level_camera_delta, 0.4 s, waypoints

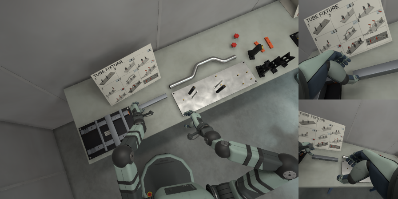R 187 957 140, -45 89 4, 6 -1 100, 47, tips 12 10 105, 18 69 105, 3 69 106, -11 69 102. L -70 1163 260, 31 89 33, 69 3 -72, 46, tips 12 -10 104, 17 -69 105, 3 -68 105, -10 -69 102. Base. Camera 1258, -1 97 26, 100 1 0

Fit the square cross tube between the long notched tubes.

R500500500500500500501t500500500r500500500 L577519554499538500501t500500500i500500500m500500500r499500501 B500500500
